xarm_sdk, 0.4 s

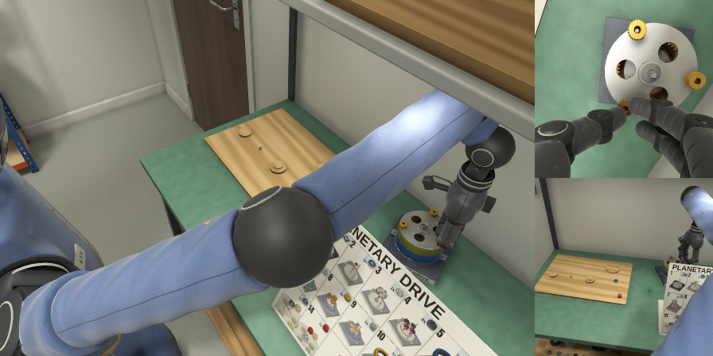R 883 -476 117, 0 -1 -100, 89 46 0, 6, tips 0 -9 174, 15 14 175, -15 25 178. Base. Camera 292 -747 844, 34 62 -71, 87 -49 -2
arm.set_servo_cartesian([883.2, -476.1, 117.2, -179.8, 0.4, 117.5])
arm.set_gripper_position(31)
arm.move_thumb(0.0, -8.6, 174.2)
arm.move_index(15.2, 14.1, 174.9)
arm.move_middle(-15.2, 24.7, 177.8)
base.move(0.0, 0.0, 0.0)

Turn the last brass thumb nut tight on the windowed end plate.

arm.set_servo_cartesian([878.3, -475.4, 115.2, -180.0, 0.2, 72.8])
arm.set_gripper_position(0)
arm.move_thumb(0.0, -7.7, 174.1)
arm.move_index(15.2, 5.8, 171.0)
arm.move_middle(-15.2, 25.0, 177.8)
base.move(-0.1, 0.0, 0.0)
